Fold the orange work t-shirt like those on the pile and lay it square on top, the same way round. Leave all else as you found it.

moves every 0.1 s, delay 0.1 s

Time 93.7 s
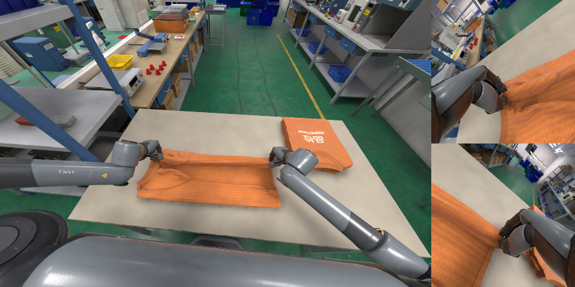C553 R569653336500600500508500600000t518543620i524557624m506555624r487550621e611602232 L435642336500600499510499401000t517458621i524442625m506443624r487448621e378542266 E505552

R499507491 L499518482499497500500e499509500
R499507491 L498516484500497500500
R499506492 L499515486500497500500
R500506492 L499513488500497500500
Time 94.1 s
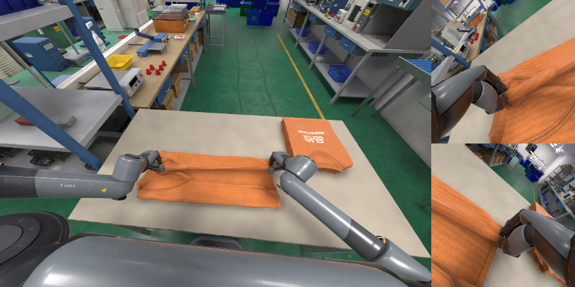C553 R569656332500600500508500600000t518543620i524557624m506555624r487550621e610602228 L434650328500600500515500401000t516458621i524442625m506443624r487448621e378545267 E505552

R500505493 L500512490500498500500
R499504495 L499511491
R499503497 L499507494500499500500
hold
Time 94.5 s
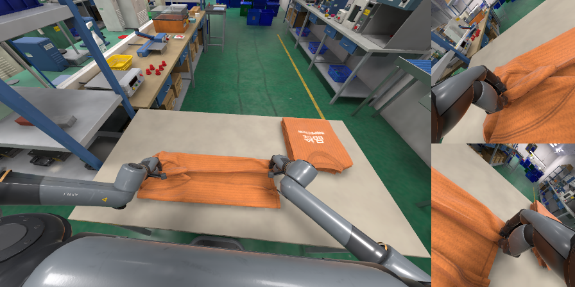C553 R569659330500600500508500600000t518543620i524557624m506555624r487550621e610602225 L434655324500600500518500402000t516458621i524442625m506443624r487448621e378548267 E505552

hold
hold
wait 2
R501496503 L500494505
R501492506 L501488511500501500500
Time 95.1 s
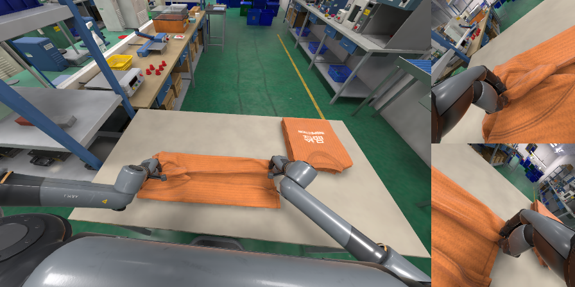C553 R569659329500600500508500600000t518543620i524557624m506555624r487550621e610603225 L434656323500600500518500402000t516458621i524442625m506443624r487448621e378549267 E505552

R501490508 L502485514500502500500
R502490510 L502484516500502500500
R502489511 L502482518500502500500
R501489511 L502481519500503500500
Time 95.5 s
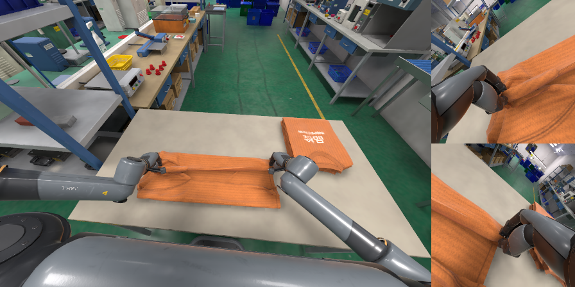C553 R569655333500600500508500600000t518543620i524557624m506555624r487550621e611602228 L435650329500600500516500401000t516458621i524442625m506443624r487448621e378546267 E505552

R501490512500501499500 L502481520
R501491513 L501482523500502500500
R501493514 L502483525500503500500
R501496515 L503483526500503500500
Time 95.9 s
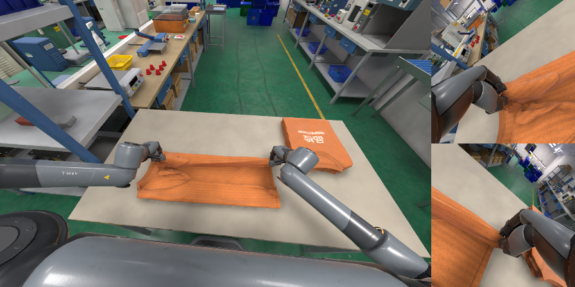C553 R570651338500600500508500600000t518543620i524557624m506555624r487550621e611602234 L435642338500600500513500401000t516458621i524442625m506443624r487448621e379543268 E505552

R502498517 L502485528500503501500
R502499517 L501486529500504501500e506495513
R502500519 L503486532500504500500
R502500520 L504486534501503500500
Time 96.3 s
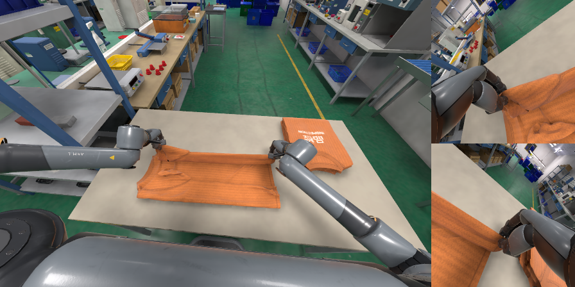C553 R571650345500600500508500600000t518543620i524557624m506555624r487550621e610603240 L436635350499600499507499400000t516458621i524442625m506443624r487448621e380541272 E505552

R501499520 L504488532501503500500
R501499520 L503492529500504500500
R502503520e497499518 L502500527500504500500
R502507520 L501507526501503500500
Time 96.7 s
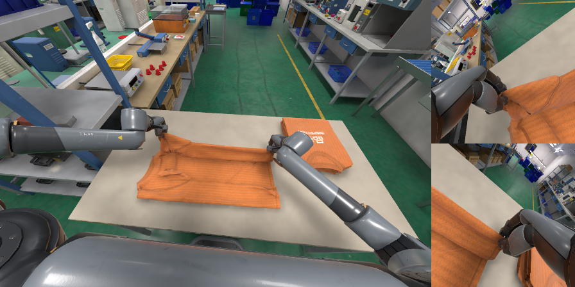C553 R571650354500600500508500600000t518543620i524557624m506555624r487550621e607603247 L438631364500600499502499400000t517458621i524442625m506443624r487448621e384541279 E505552

R502510517 L500510522501502500500
R501510512 L500510514500502500500
R500505500 L500505498500500500500e502499503
R499498489 L499499483501497500500
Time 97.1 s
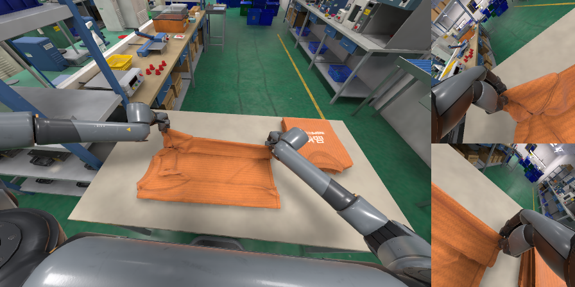C553 R572653361500600500508500600000t518543620i524557624m506555624r487550621e605603253 L438634373500600499498499400000t517458621i524442625m506443624r487448621e387544285 E505552

R499494483 L499496472501496500500
R499495482 L498499467500496500500
R498498485 L497503469500496500500
R498501488 L497507474500496500500
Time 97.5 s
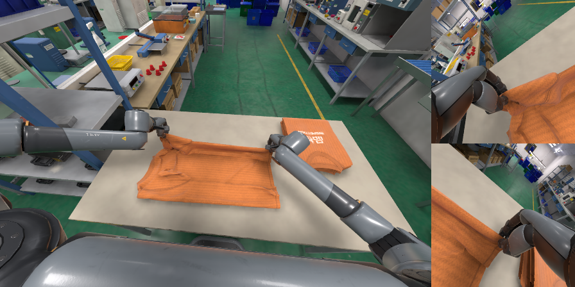C553 R571653356500600501508499600000t518543620i524557624m506555624r487550621e607603249 L438635363500600500503500400000t517458621i524442625m506443624r487448621e384543280 E505552

R499503490 L498512476499496500500
R499503490 L498516476499496500500
R499504490 L498517476500496500500
R499504490 L498517478500497500500
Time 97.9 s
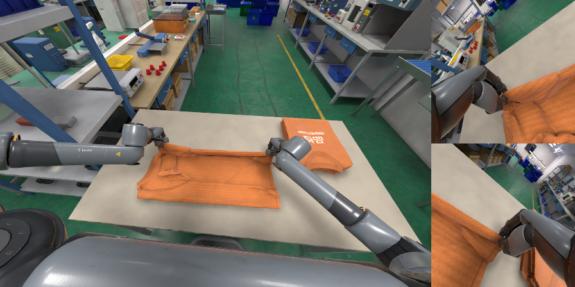C553 R571654351501600500509499600000t518543620i524557624m506555624r487550621e608604244 L437639352500600500509500400000t517458621i524442625m506443624r487448621e381544275 E505552

R500504491 L498517480499497500500
R501505492 L498516482
R501506493 L498514484500498500500
R500505493 L498513485500498500500
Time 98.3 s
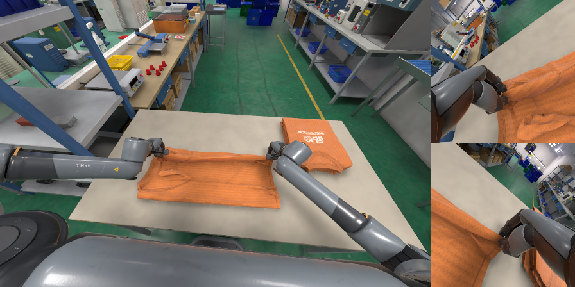C553 R571656347501600500508499600000t518543620i524557624m506555624r487550621e608604241 L436647343499600499514499401000t516458621i524442625m506443624r487448621e380547273 E505552

R499505493 L499513486500498500500
R499505494 L500512487e501504501
R499505495 L500511488500499500500
R500504496 L500509490500499499500
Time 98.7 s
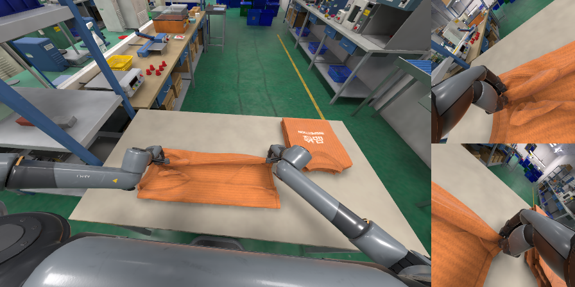C553 R570658344500600501508499600000t518543620i524557624m506555624r487550621e608604238 L435652337499600500516500401000t516458621i524442625m506443624r487448621e380549272 E505552

R500504496 L499509491
R500504496 L499508493500499500500
hold
L500502499
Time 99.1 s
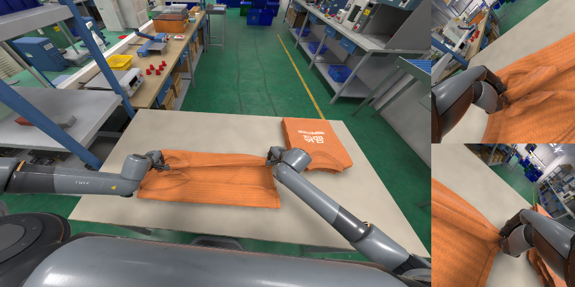C553 R570659342500600500508500600000t518543620i524557624m506555624r487550621e608605236 L435655333500600500518500402000t516458621i524442625m506443624r487448621e380551272 E505552

R501500500
L500500500
hold
R500500500
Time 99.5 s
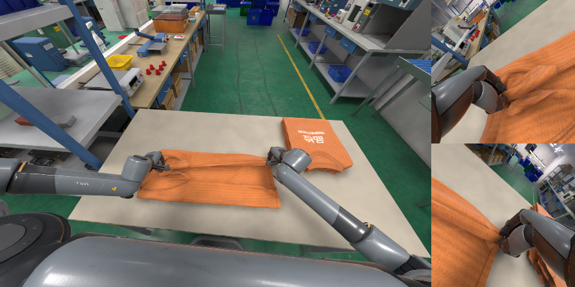C553 R570659342500600500508500600000t518543620i524557624m506555624r487550621e608605236 L435656333500600500518500402000t516458621i524442625m506443624r487448621e380551272 E505552

hold
Rt502518492i499484494 Lt504480491m500508497
R500500499t501507497i499493497m500500499r499507501 Lt502492497i499507497m500500499r499492501
R500501498500499500500t500488502i501509500m500512500r499516501 L501501499t501513502i501490500m500488500r498482501
R499501497t499476503i501515500m500520500r498520500 L502502498500499500500t500526503i502484500m500480500r498480501
R498502496t499474503i502519501m500519501r499514499 L502502498t500528502i502480500m500482500r499487500
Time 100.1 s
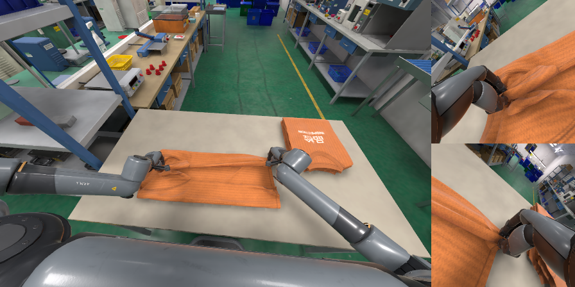C553 R570659342501600500508500600000t518542621i524558624m506558624r487558622e608605236 L435656333500600500518500402003t517459621i525441624m506440624r486440621e380551272 E505552

R499502496t499484501r499508499 L501501498t500517501i501487500m500489500r499491499
R500502497t500494500i501506500m500503500r499507500 L500501497t500506500m500496500r499493499
R500501498t500499500i500501500
R499501498r500503500 L500501499
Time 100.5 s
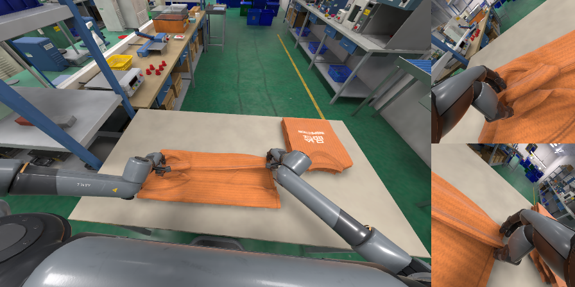C553 R570660340500600500508500600042t517518623i526576625m506576625r485573621e608605235 L436657332500600500519500402047t517485624i526422624m506422624r485424621e380552272 E505552

hold
hold
R500499500500499500500
R500495500 L500495499500501500500
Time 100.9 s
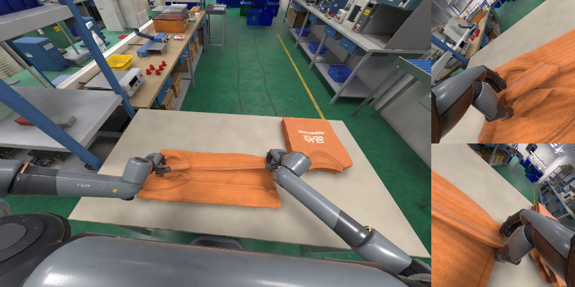C553 R570661340500600500508500600042t517517624i526576625m506576624r485576621e608605234 L436657331500600500519500402047t517485624i526421624m506421624r485421621e380552272 E505552

R500491500500498500500 L500491499500502500500
R500489499 L500488500500502500500
R501488499500498501500 L500487500500502500500
R500488500499497501500 L501486500500503500500
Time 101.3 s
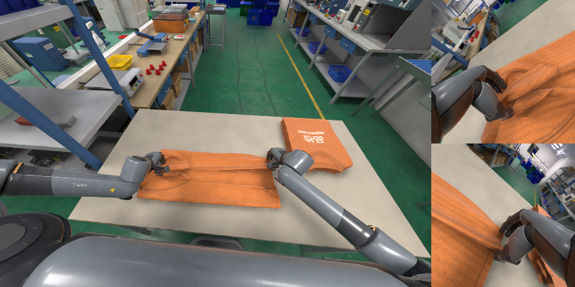C553 R570657340500600500505499600042t517517624i526576625m506576624r485576621e609603234 L436654331500600500517500401047t517485624i526421624m506421624r485421621e379550270 E505552

R500488501499497500500 L500487501500503500500
R499487500500498500500e507492503 L500488501500503500500
R499487499500497500500 L499488501500503500500
R499488499500496500500 L499489501500504500500
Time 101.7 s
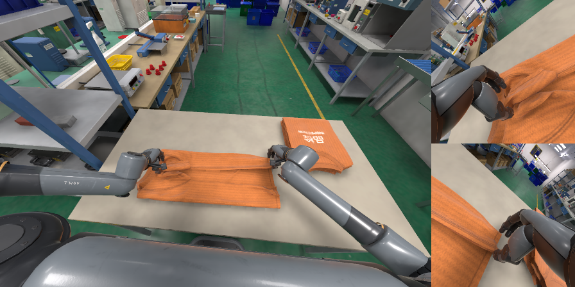C553 R570652340500600500501500600042t517517624i526576625m506576624r485576621e612600235 L436648331500600500512500401047t517485624i526421624m506421624r485421621e378546267 E505552

R499489499500495500500 L498490502500505500500
R495490498500493500500 L498491503500508500500
R490489498500492500500 L498491503500510500500
R483490496500491500500 L498492504500511500500
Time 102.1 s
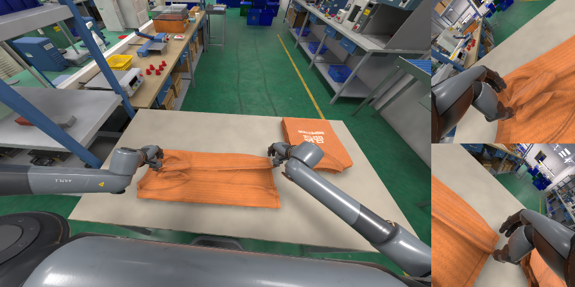C553 R568647339500600500493500600042t517517624i526576625m506576624r485576621e615597236 L435644332500600500504500400047t517485624i526421624m506421624r485421621e377542264 E505552

R478490494500490500500 L498492505500512500500
R474490493500490500500 L498493506500512500500
R470489493500490501500 L498493506500512500500
R464491491499490501500 L498493507500512500500
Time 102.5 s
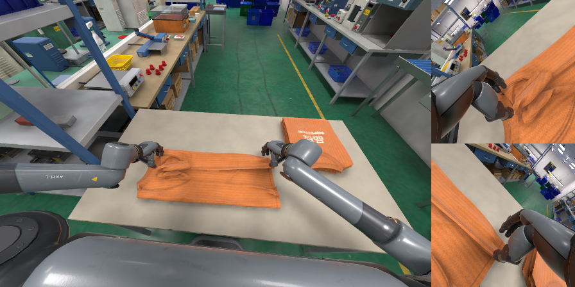C553 R560643337500600500479500598042t517517624i526576625m506576624r485576621e616595238 L434640334500600500486500401047t517485624i526421624m506421624r485421621e377539261 E505552

R459492489500490500500 L497493508500512500500
R453492488500489500500 L497493508500513500500
R450491488500489500500 L497493508500513500500
R449492489500489500500 L497494508500513500500
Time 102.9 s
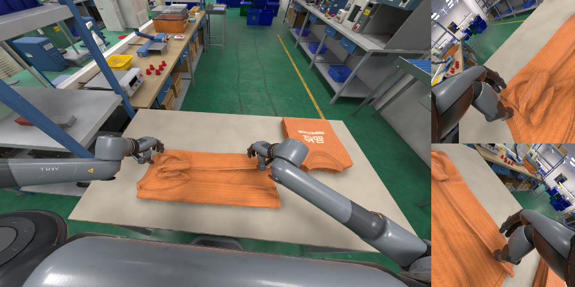C553 R542639332500600500464500593042t517517624i526576625m506576624r485576621e612599244 L433637338499600500467500406047t517485624i526421624m506421624r485421621e377537260 E505552

R449492489500488500500 L497494508500513500500
R451492489500488500500 L498495508500513500500
R451493489500489501500 L498495509500514500500
R450496490500489501500 L498497509500514500500
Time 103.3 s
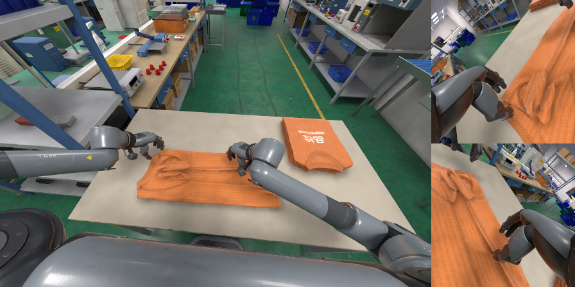C553 R520635327501600500448500585042t517517624i526576625m506576624r485576621e604604254 L432635341500600500449500414047t517485624i526421624m506421624r485421621e378535260 E505552

R450497490500489501500 L498498509500513500500e505491512
R453497490500489500500 L497499508499513501500
R456497490500489500500 L496500508499514501500
R458498490500488501500e477501522 L498501506499514500500
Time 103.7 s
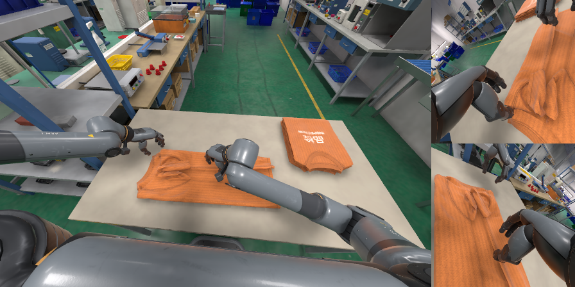C553 R498634322500600500435500576042t517517624i526576625m506576624r485576621e592608264 L431634345500600500433500426047t517485624i526421624m506421624r485421621e380532265 E505552

R460500490500489501500e477499520 L499500507500513500500
R461500491500489501500 L498501507500513500500
R461500492500489501500 L498501507500513500500
R461501492500489500500 L499501507500513500500
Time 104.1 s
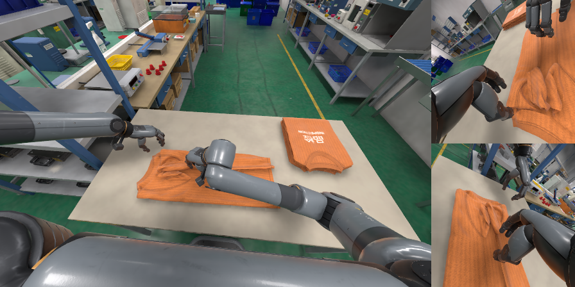C553 R480634318500600500423500564042t517517624i526576625m506576624r485576621e581608273 L430634348500600500419500441047t517485624i526421624m506421624r485421621e382532271 E505552

R462501493500490500500 L499502508500512500500
R463502493500490501500 L499503508499511500500
R463502493500490501500 L499502507499511500500
R465502492500491500500 L500502507500511500500
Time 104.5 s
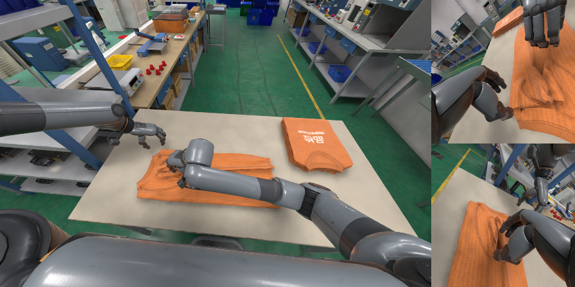C553 R464634315500600500414500550042t517517624i526576625m506576624r485576621e569607280 L430635352500600500410500457047t517485624i526421624m506421624r485421621e383535276 E505552

R467500491500491500500 L499502506500511500500
R468501491500491501500 L499502506500511500500
R470502493500492501500 L499503506500510500500
R471504493500493501500 L499504506500509501500
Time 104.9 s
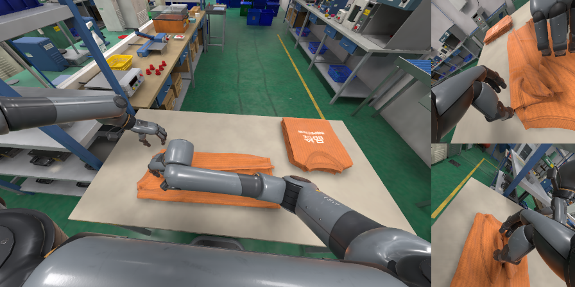C553 R449635311500600500407500538042t517517624i526576625m506576624r485576621e557605284 L429636354500600500404500473047t517485624i526421624m506421624r485421621e385539281 E505552

R472505492500493501500 L499505505500509501500
R473505492500493500500 L500504505500508500500e507504511
R474504494501493500500e480488508 L500504506500507500500
R477503496500493501500e484482513 L500504506500507500500
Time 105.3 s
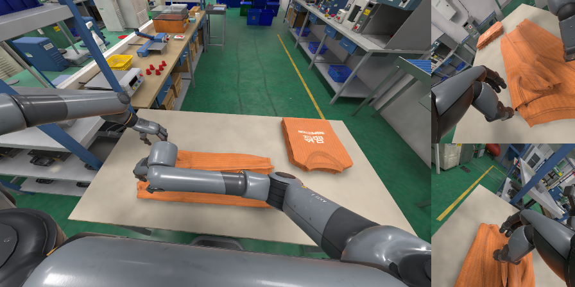C553 R436637308500600500404500527042t517517624i526576625m506576624r485576621e546602286 L429638357500600500401500486047t517485624i526421624m506421624r485421621e388541286 E505552

R479502498500494501500e485479514 L500504504500507500500
R481503498500495501500e485480512 L499503503500507500500
R483503498500496501500e486482509 L499503503500506500500
R490502499e492489505
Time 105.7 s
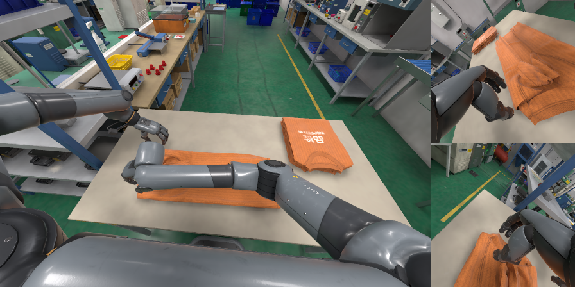C553 R426639307500600500402500518042t517517624i526576625m506576624r485576621e539594291 L429640359500600500400500497047t517485624i526421624m506421624r485421621e390544289 E505552

R496500500500499500500e497496502
hold
hold
hold
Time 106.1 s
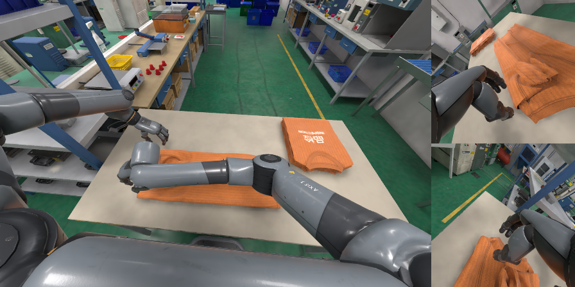C553 R423639307500600500401500516042t517517624i526576625m506576624r485576621e537591293 L429640359500600500400500499047t517485624i526421624m506421624r485421621e391545290 E505552

hold
R500502500 L500502500
R501509499e501509500 L500509500e500509500
R501517499e501518500 L501517500e500518500
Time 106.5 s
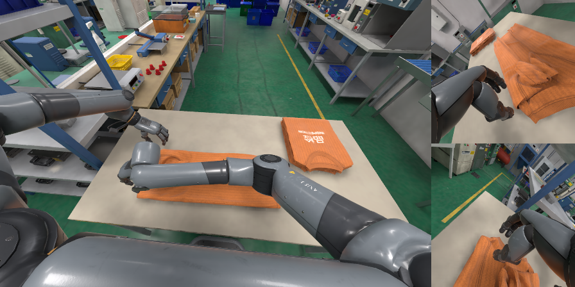C553 R423639307500600500401500516042t517517624i526576625m506576624r485576621e537590292 L428640359500600500400500499047t517485624i526421624m506421624r485421621e391544290 E505552

R500522500e501523500 L500523500e500522500
R499523501e500523500 L500523501e500522500
R500520500e501521500 L500519500e499521499
R500512500e501514500 L500512500e499514499
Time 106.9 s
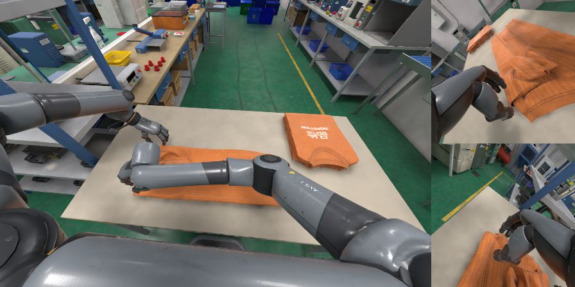C553 R424640307500600500401500516042t517517624i526576625m506576624r485576621e537590292 L429641359500600500400500499047t517485624i526421624m506421624r485421621e391544291 E505552

L500504499
hold
hold
hold
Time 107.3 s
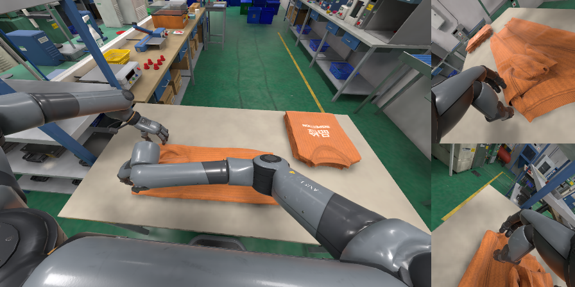C553 R423639307500600500401500516042t517517624i526576625m506576624r485576621e537591293 L428640359500600500400500499047t517485624i526421624m506421624r485421621e391545290 E505552

hold
R498503499500498500500t500502500i500499500r500499500e499497502 L500502501500501500500t500496500i500504500m500504500r500504500
R496506499500496501500t500506500i500497500m500499500e497493504 L501504501500502500500t500492499m500502500
R494507499500495501500t500502500i500499500e495491504 L500506501500502500500t500498500i500501500r500501500
R493507498500494500500t500499500e492491503 L500507500500502500500t500496500i500502500m500501500r500501500
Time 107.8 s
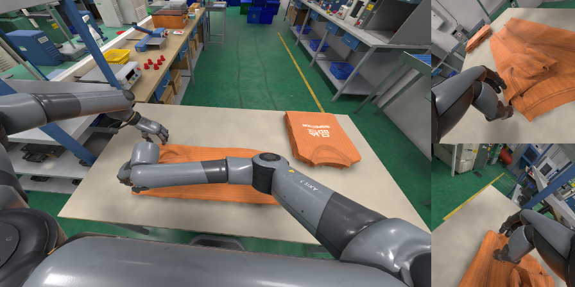C553 R423640306499600500401499513039t517520624i526575625m506576624r485575621e536589293 L429641360500600500400500500041t517482623i526424624m506424624r485424621e391545291 E505552

R492508498501493500500e490491502 L501508500500503500500t501488498i499507499m500504499r500505500
R491508497501493500500e489490501 L501508500500503500500t500498500i500501500m500501500r500503500
R492508498500493500500e488490501 L501508500500503500500t500505501r500499500
R492509498500494500500e488491500 L501508500500503500500t499508501m500499501
